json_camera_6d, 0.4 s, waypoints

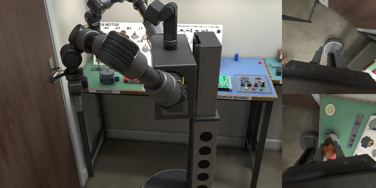R -263 -259 1896, 4 86 51, -19 -50 85, 31. L -240 43 1235, 5 86 52, -13 -51 85, 39. Base. Camera 962, -4 -86 -51
{"right": {"position": [-0.263, -0.259, 1.896], "rotation": [-0.981, 0.133, -0.138, -0.187, -0.497, 0.848], "gripper": 0.031}, "left": {"position": [-0.240, 0.043, 1.235], "rotation": [-0.990, 0.108, -0.091, -0.133, -0.507, 0.852], "gripper": 0.039}, "base": [0.000, 0.000, 0.000]}

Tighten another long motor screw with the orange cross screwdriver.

{"right": {"position": [-0.263, -0.261, 1.897], "rotation": [-0.871, -0.216, 0.441, 0.489, -0.464, 0.739], "gripper": 0.022}, "left": {"position": [-0.241, 0.042, 1.236], "rotation": [-0.989, 0.109, -0.102, -0.143, -0.499, 0.855], "gripper": 0.039}, "base": [0.000, 0.000, 0.000]}
